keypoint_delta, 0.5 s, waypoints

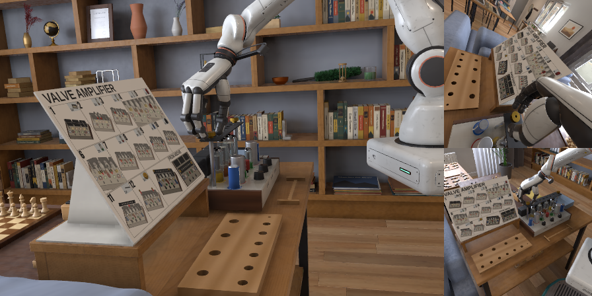R -43 185 1163, -1 100 1, -79 0 -62, 36, tips 21 38 177, 34 95 178, 9 95 178, -14 57 94, -31 55 85. Base. Camera 1178, -1 20 98, 100 6 0

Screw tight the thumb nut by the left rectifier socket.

R499500503472500520532500472t500500500i500500500m500500500l500500500 B500500500
